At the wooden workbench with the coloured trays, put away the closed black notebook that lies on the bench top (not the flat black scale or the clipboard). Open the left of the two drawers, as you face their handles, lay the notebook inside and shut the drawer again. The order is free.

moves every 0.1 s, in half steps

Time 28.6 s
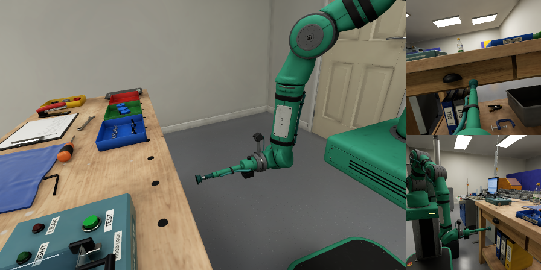C526 R486605383405500468468500595040e572510398

done
